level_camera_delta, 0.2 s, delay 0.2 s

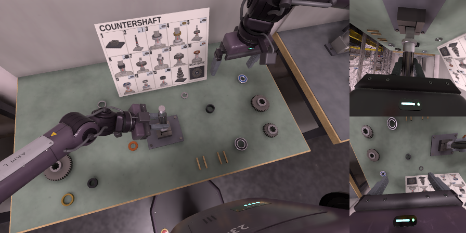R 193 433 324, 0 100 0, -97 0 -26, 110. L -10 597 203, 85 49 19, -22 1 98, 27. Base. Camera 1577, 4 94 35, 100 -5 0

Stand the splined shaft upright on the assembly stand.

R500500500500500500500 L500505499500500500473 B500500500
